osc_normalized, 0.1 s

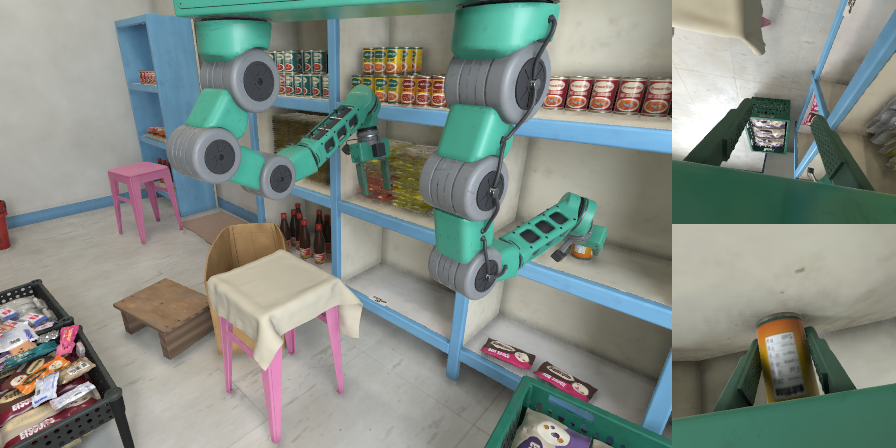R 466 -513 541, 70 -32 -64, 41 91 0, 52. L 351 52 684, -13 -23 -97, 87 -49 0, 78. Base. Camera -695 -248 1028, 85 35 -38, 37 -93 -1

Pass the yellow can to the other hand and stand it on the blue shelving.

[0.000, 0.000, 0.000, 0.000, 0.000, 0.000, -0.46, 0.000, 0.000, 0.000, 0.000, 0.000, 0.000, -0.50, 0.000, 0.000, 0.000]
